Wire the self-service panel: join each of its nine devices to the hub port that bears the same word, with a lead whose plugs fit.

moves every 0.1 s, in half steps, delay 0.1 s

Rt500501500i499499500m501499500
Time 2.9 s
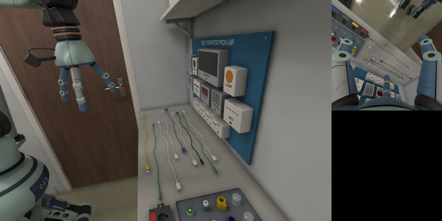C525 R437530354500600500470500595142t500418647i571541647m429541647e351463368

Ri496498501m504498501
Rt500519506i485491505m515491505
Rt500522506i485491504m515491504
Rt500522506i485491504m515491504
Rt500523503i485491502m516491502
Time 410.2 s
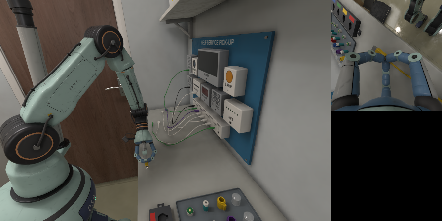C525 R464620378508576436486565575005t500486630i508502633m491502633e444490388

R529470412504508502500t500501500
R533476414504508502500
R537480418506506500500
R551480443510494498500
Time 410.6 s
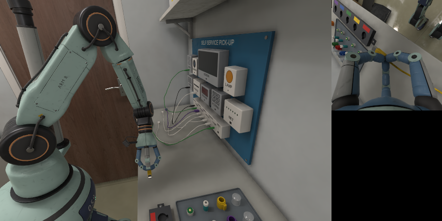C525 R471614359503580439488560579004t500486630i508502633m491502633e446483373

R566478471514480496500
R568480497512472494500
R566482513512468494500
R562484521510468496500t500501500
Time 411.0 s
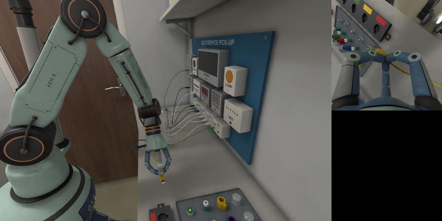C525 R485610354514585449477553582004t500486630i508502633m491502633e444478365

R558486523508466496500
R552490527508466496500
R548492531506466498500
R544492536504466498500
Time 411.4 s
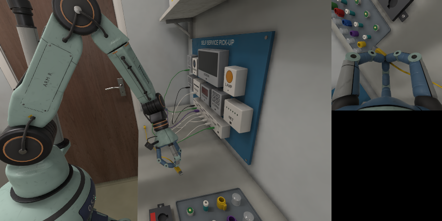C525 R498607360527587460458548576004t500486630i508502633m491502633e443478363

R540492542506466496500
R539492546506464496500
R536492544504466498500
R537492546502466498500
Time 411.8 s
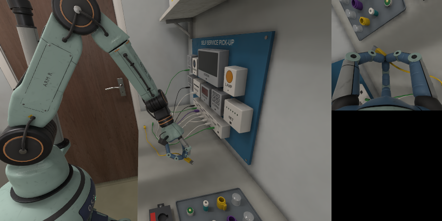C525 R507606370538588471439547564004t500486630i508502633m491502633e443478364

R537492548502464496500
R533492548502466496500
R531492548502466496500
R529492548500466496500
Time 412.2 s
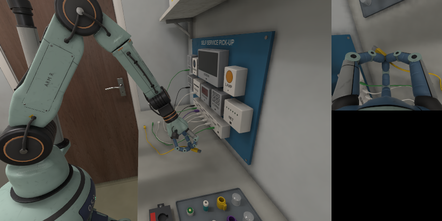C525 R515604381546587483426548547004t500486630i508502633m491502633e443478365

R529490546500466496500
R526492542500464496500
R526492540500464496500
R524496536498466496500
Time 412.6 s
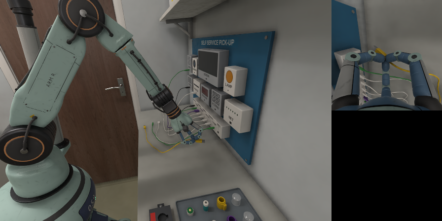C525 R521602392551586496417550525004t500486630i508502633m491502633e444479366

R522500532498466496500
R522502532498464496500
R526504528496466496500
R542510524492472496500
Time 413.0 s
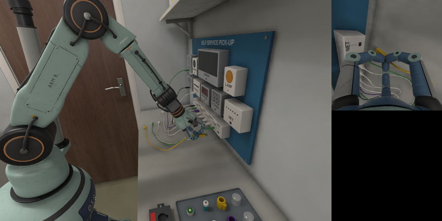C525 R526602399553585508415553501004t500486630i508502633m491502633e447482367

R556516519492480496500m509498495
R550520517498494498500
R532516512504506502500
R516508506t500501500i491498495
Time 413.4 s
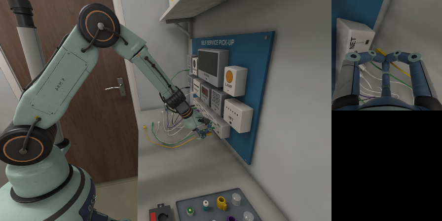C525 R536606404553584510416554491004t500487630i508501633m492502633e453488370

hold
hold
hold
R504498502t500501501
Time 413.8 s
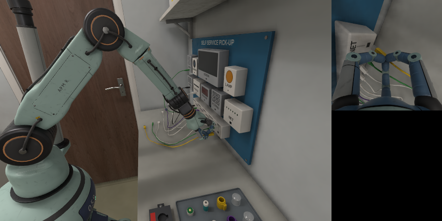C525 R537607404552584510416553493003t500488630i507501633m491501633e454489370

R506498502498500498500
R508498502494500498500t500501500i491498495m509498495
R508496504494500500500
R508498504494500500500
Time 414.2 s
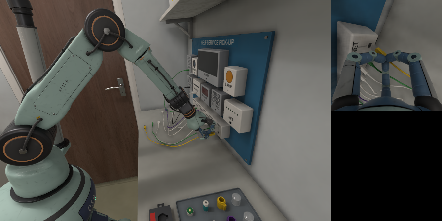C525 R538606404553584508416554491002t500488630i507501634m491501634e454489371

R508498502i490498494m510498494
R506498500498500500500
hold
hold
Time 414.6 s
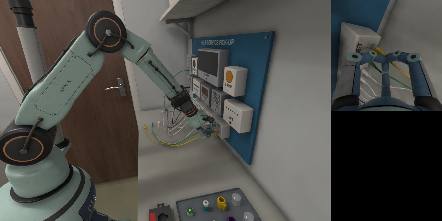C525 R540606405553585506416553490002t500488630i507501634m492501634e455490371

R500502502
R502502502t500501500
hold
R504500500
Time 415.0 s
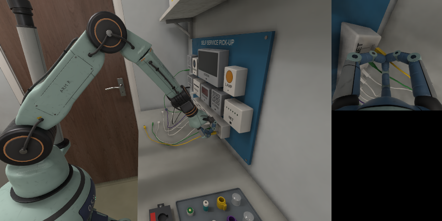C525 R540606405553585506416553490002t500489630i507501634m492501634e455490371

R506500500
hold
R504500502
hold
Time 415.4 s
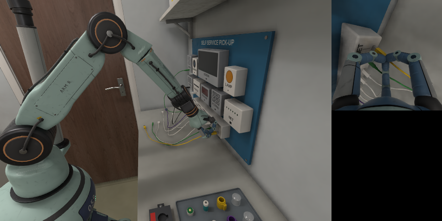C525 R541606405553585506416553490002t500489630i507501634m492502634e455491371

Ri490497494
hold
R502500500500500498500t500501499i489497493m511497493
R504500500500500496500t500503498i487495491m513496491
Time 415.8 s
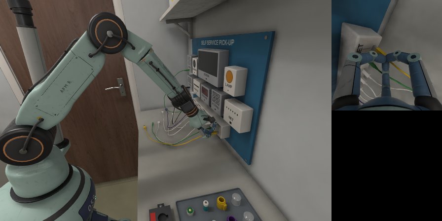C525 R541606405553584506416554490002t500489630i507501634m492502634e455491371

R504500500500500492500
R504500500502500490500
R504498502502500490500i486495491m514496491
R506498500502500490500
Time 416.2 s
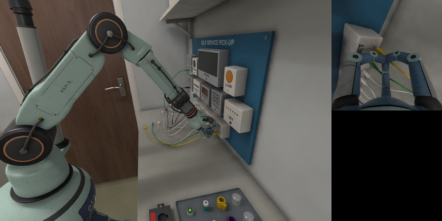C525 R541606405559581507420559490001t500490630i507501634m492501634e455490372

R506500500502500488500
R506500500502500486500i486495490m514495490
R506498502502500486500t500503498
R506498502502500490500
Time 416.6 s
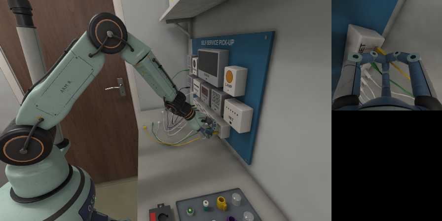C525 R542606405566575508425566491001t500490630i507501634m491502634e455491372

hold
hold
hold
R508498500t500506496i482492485m519492485
R512498500t500509494i479490481m522491481
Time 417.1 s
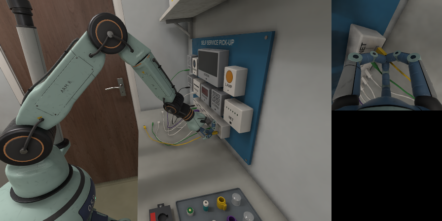C525 R542606405567574508426567491001t500490630i507501634m491502634e455491372

R514498500i478490481m522490481
R514498500
R514498500t500508494m523490481
R514498500
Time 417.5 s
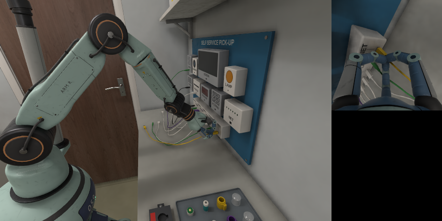C525 R543606405567574508426567491000t500491630i507502634m492502634e455491372

R514498502
R514498502i477489480
Ri477489480
hold
hold
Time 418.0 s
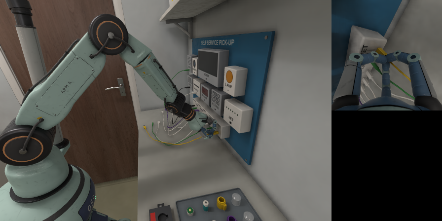C525 R543606405566574508426567491000t500492630i507502634m492502634e456492372

R510498502t500507495i479490483m521490483
R508498500t500506495i480491484m520491484
R504498500t500506496i481491485m519492485
R500498500t500505496i481492486m518492486
R498498500i482492486
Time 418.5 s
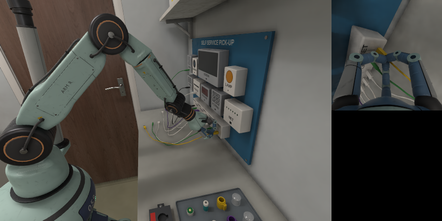C525 R543606405567574508427567491000t500491631i507501635m492502635e455491372

R496498500t500505496m518493487
R494498498i482493487
R494500498
hold
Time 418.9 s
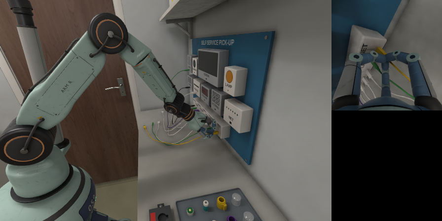C525 R542606405567574508427568491001t500490631i507500635m492500635e455491372

R496500500
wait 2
R484486492498498500500t500506496i485495488m515495488
R468470486496494502500t500502498i493499492m507499492
R450458479492486504500t500497500i503505496m498505496
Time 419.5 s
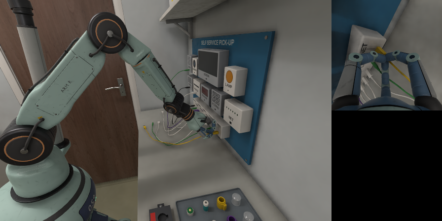C525 R541604404567574508427567490000t500490632i506500635m493500635e452487371

R440454475488478506500t500495501i508507499m493507499
R440466477486476506500
R446478481486476506500t500498501
R468490488492484504500
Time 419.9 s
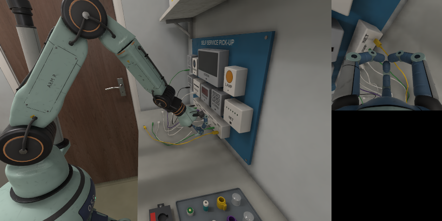C525 R528596399563577512428563472012t500485632i512507633m488507632e442477364

hold
hold
hold
R478500494494488504500t500494500i505503500m495503500
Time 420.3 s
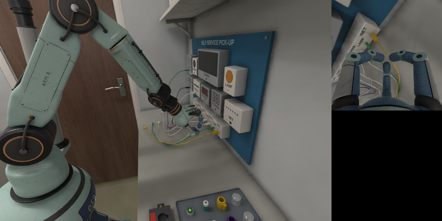C525 R525595398561578513428562467013t500485632i513507633m487507633e441477364

R456498488488476508500t500493500i506503500
R450498485486474508500
R452504487486474506500i502501500
R454506489486470506500m499501500
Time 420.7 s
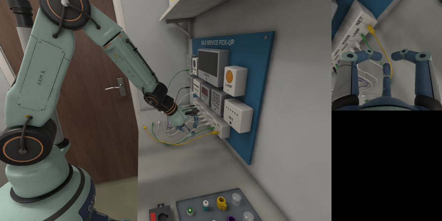C525 R518595396556581516431556454025t500479632i518510633m483510633e438474361

R454506489488470508500
R454506489488472508500
R454508493490474508500
R448512505498480514500
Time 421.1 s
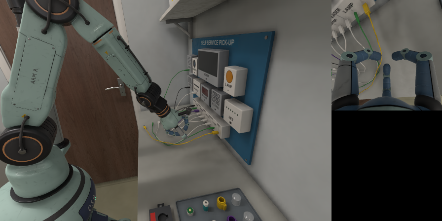C525 R506596394547586519443547432026t500478632i518510633m482511633e432470358

R440514513506484520500
R448512511504480516500
R460510502498472508500
R466508500494468504500
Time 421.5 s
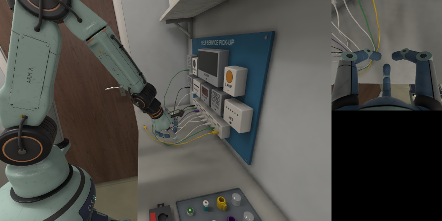C525 R494598395534590526450541424026t500478632i518510633m482511633e430469356

R468508500494468502500
R468508502496466502500
R470508504496468502500
R470510504496468504500
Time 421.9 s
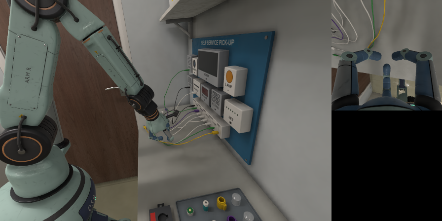C525 R487600396526592530470537412026t500478632i518510633m482511633e430469356

R466514504498466504500
R464518504500466506500
R466520506500468506500
R464522506500468506500
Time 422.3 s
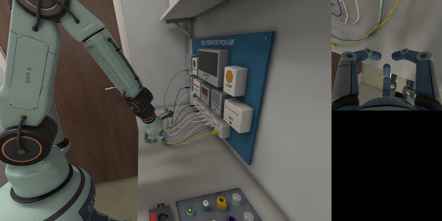C525 R479603397515593534493535407026t500478632i518510633m482511633e432470356

R462522506500468508500
R460522506502468508500
R460524506502468508500
R460524506504468510500
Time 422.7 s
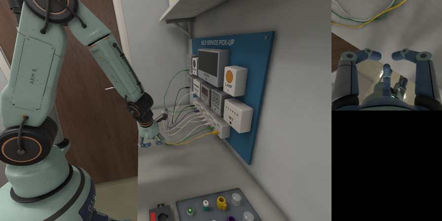C525 R470608398501593536514536408026t500478632i518510633m482511633e436472358

R460522506504470510500
R468518504504476508500
R474514502504482506500
hold
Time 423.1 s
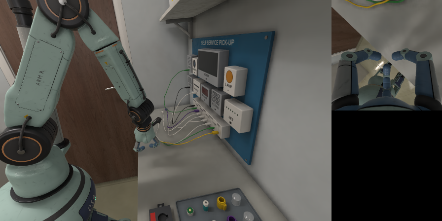C525 R462613399488592538530540413026t500478632i518510633m482511633e440475360

R496502500
R500502500500498500500
hold
R500500500
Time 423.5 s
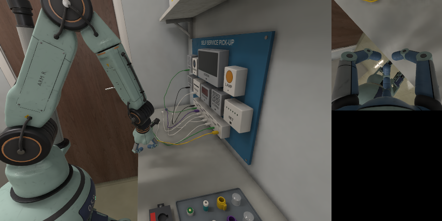C525 R460613399486591538532540414026t500478632i518510633m482511633e440475360

hold
B500502500
B500506500
B500510500
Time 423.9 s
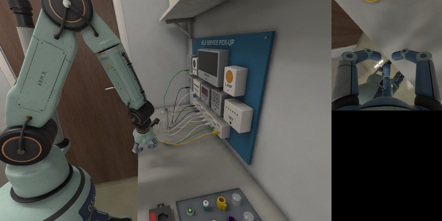C525 R460613400486591538532541414026t500478632i518510633m482511633e440475361

B500514500
B500518500
B500522500
B500525500
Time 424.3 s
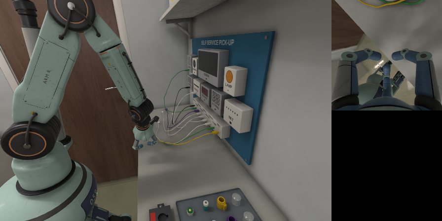C525 R459613408486591538532541414026t500478632i518510633m482511633e439475369

B500527500
B500530500
B500533500
B500534501
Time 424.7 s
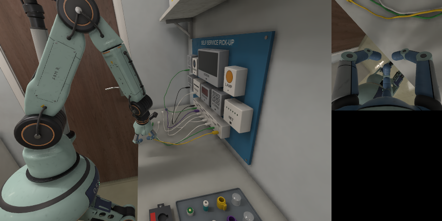C525 R457613421486591538532541414026t500478632i518510633m482511633e437475382

B500535501
B500537500
B500537500
B500537500
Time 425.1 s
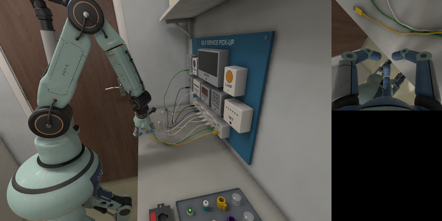C525 R454613437486591538532540414026t500478632i518510633m482511633e434475398

B500536500
B500536500
B500535500
B500533500
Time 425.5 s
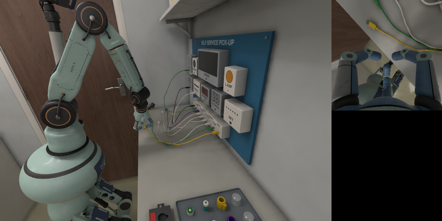C525 R451613453486591538532540414026t500478632i518510633m482511633e431475414

B500531500
B500529500
B500526500
B500523500
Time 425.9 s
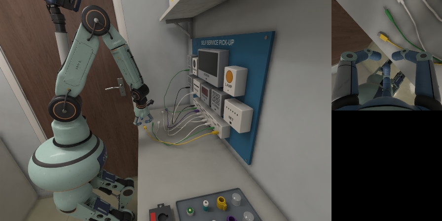C525 R449613466486592538532540414026t500478632i518510633m482511633e429475427

B500520500
B500516500
B500512500
B500508501
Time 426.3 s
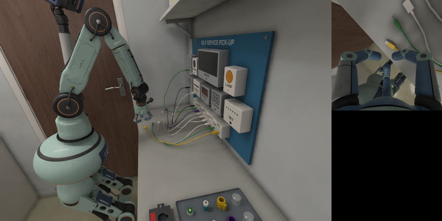C525 R448613473486591538532540414026t500478632i518510633m482511633e428475434

hold
hold
R500502498
R502514500
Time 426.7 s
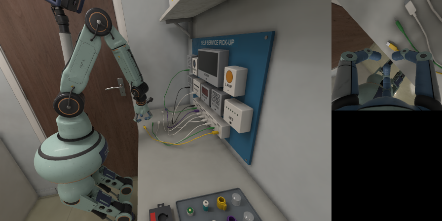C525 R447613474486591538532541415026t500478632i518510633m482511633e428475435

R504524500500498500500
R506530500
R504530500500498500500
R504528500
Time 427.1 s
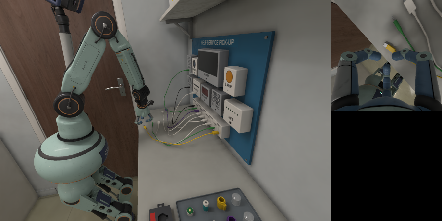C525 R448619474485591538534541415026t500478632i518510633m482511633e433480437

R504530500500498500500
R502530500498498500500
R502528500498498500500
R502528500
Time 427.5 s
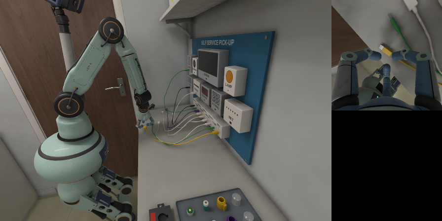C525 R449625474485592537535540415026t500478632i518510633m482511633e438483439

R502528500500498498500
R502522500
R500516500
R498512500
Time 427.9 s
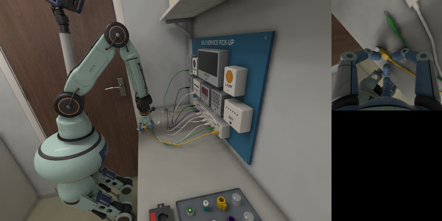C525 R449631474485592537536540416026t500478632i518510633m482511633e442489441

R500508500
hold
hold
hold
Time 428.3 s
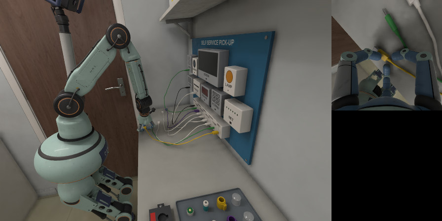C525 R449632474485592537536540415026t500478632i518510633m482510632e443489441

R500502498t500503500i498499500m502499500
R502502494t500505500i496498500m504498500
R502504494t500505500i496498500
R502506498i495498500m504498500
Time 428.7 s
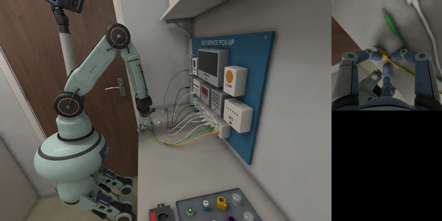C525 R449632473485592537536540416020t500481632i515508633m485509632e443489441

R502508498i496498500m504498500
R502510498t500503501i496498500m504498500
R500510500t500498501i496497500m504498500
Ri496497500m504498500
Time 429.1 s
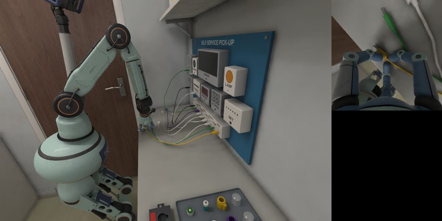C525 R449632473485592537536540416012t500482631i510506633m489506633e444490441

Ri499500500m504498500
Ri500501500m504498500
Ri498500499m501500499
Rt500501501i495498497m503498497
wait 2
